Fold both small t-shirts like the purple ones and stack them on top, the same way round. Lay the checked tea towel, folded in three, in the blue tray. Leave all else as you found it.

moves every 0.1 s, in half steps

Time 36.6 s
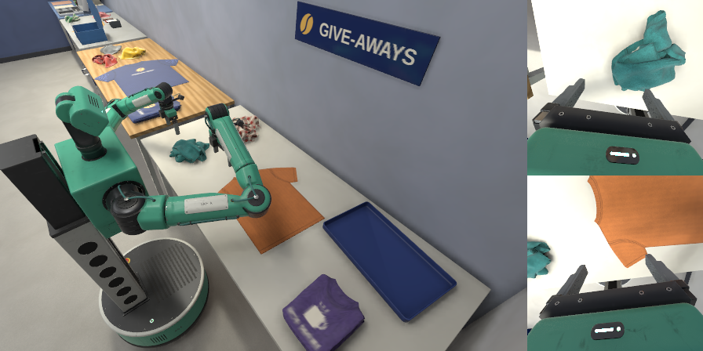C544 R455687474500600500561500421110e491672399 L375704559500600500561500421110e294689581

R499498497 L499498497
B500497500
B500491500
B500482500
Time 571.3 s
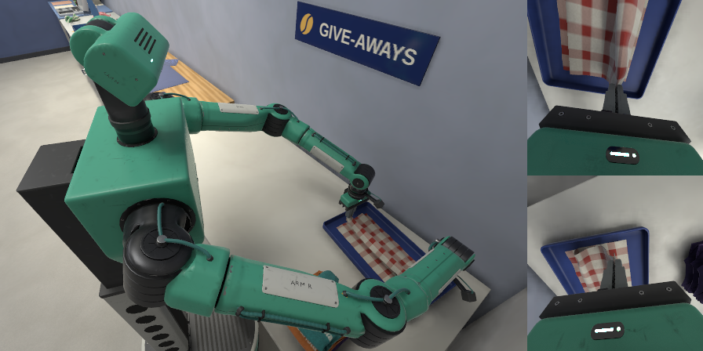C544 R625716344500600500412500452002e548635297 L585717419500600500412500452002e509632465

L497498501
hold
hold
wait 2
R502488504500500496500 L502488504502500497500
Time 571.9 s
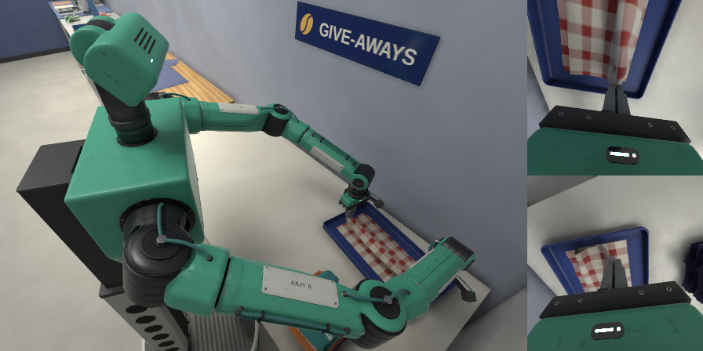C544 R625716344500600500412500452002e548635297 L585717419500600500412500452002e509632465

R511476509503500492500 L510476506504500493500
R519462515506500490500 L520464510506500490500
R527456517509500487500 L526456514507500485500e506472502
R530454519509500482500 L530456519508500484500e506468502
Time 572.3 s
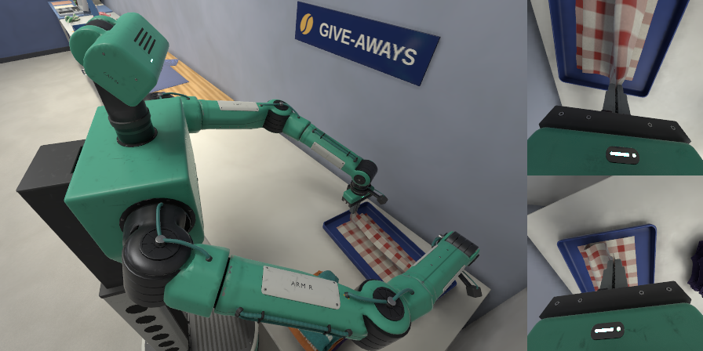C544 R630710346507600504413508452002e549632296 L590710421508600504413509452002e509628466

R531454522509500482500 L533456523509500482500
R536458521509500482500 L536460525512500481500
R541462521510500480500 L538464526512500481500
R544464524510500480500 L539466525510500480500
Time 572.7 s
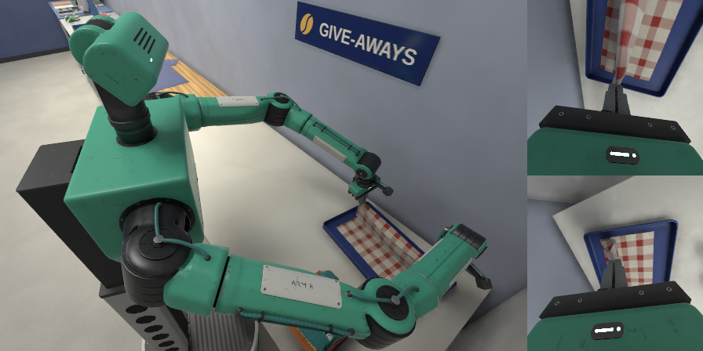C544 R639701351521597511415524453002e549629295 L598702426521597512415524453002e510622467

R545466526510500480500 L539468525510500480500
R544472528509500482500 L541472529509500482500
R543476525511500483500 L546476529508500484500
R542478524510500485500 L545478526508500484500
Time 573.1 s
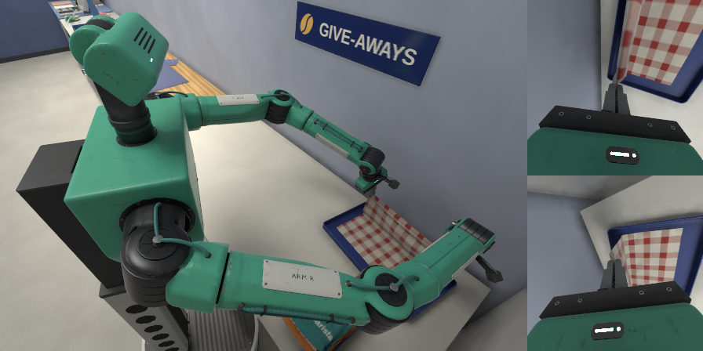C544 R649696356533593518419538455002e550628301 L608696432533593518419538456002e511620466

R539482525508500484500 L543482522510500485500e513496473
R528486523507500485500 L531486518509500487500
R516492512506500487500 L519492512506500487500
R506504506504500490500 L508506505504500490500
